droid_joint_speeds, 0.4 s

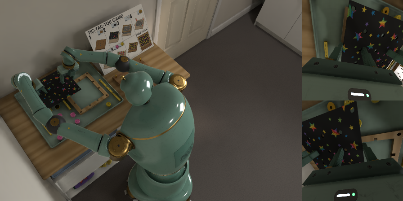R joints 124 -15 -86 26 -115 104 20, 706 78 84, 14 21 -97, -17 -96 -23, 58. L joints 122 25 -86 40 142 -116 44, 740 251 83, 5 -25 -97, -21 -95 23, 57. Torso joints 101. Base. Camera -207 560 1386, 29 -44 -85, -79 -61 5

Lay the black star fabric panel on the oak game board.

[0.00, -0.01, 0.00, -0.01, 0.00, 0.00, -0.01, 0.48, 0.00, 0.00, 0.00, -0.01, 0.00, 0.00, 0.00, 0.49, 0.000, -0.026, -0.038, 0.000]
